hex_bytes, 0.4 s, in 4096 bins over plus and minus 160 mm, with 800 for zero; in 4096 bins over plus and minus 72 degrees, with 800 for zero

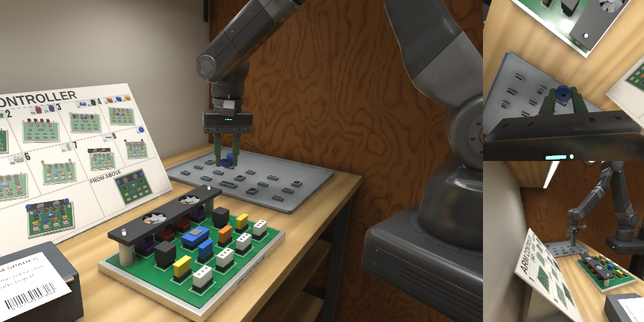R -26 270 801, 0 100 1, -99 0 -15, 29. Base. Camera 375, 1 32 95, 100 -4 0

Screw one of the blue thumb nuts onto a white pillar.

BD39E0771805806758FCD800800800
